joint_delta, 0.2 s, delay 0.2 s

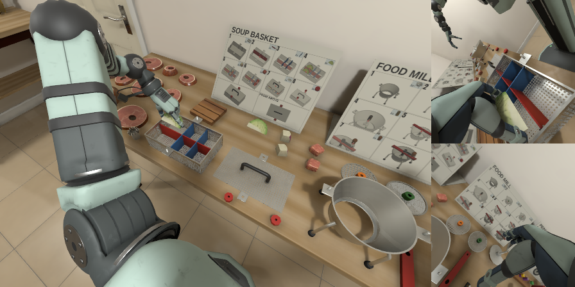R joints 170 36 22 107 44 -22 -30, 502 -286 258, 0 0 -100, 100 0 0, 81, tips 13 -10 103, 18 89 104, 3 89 105, -11 90 102. L joints 146 37 -48 87 -65 -56 -92, 382 451 85, 10 1 -99, -11 99 0, 55, tips 13 7 104, 12 -85 105, 5 -38 53, -8 -36 47. Torso joints 680. Base. Head 38 52. Camera 113 47 546, 48 37 -79, 61 -79 0

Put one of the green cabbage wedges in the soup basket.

Rt500500500 L489514514493500501501485t501483502i500512503m500500500r500500500 B500500500
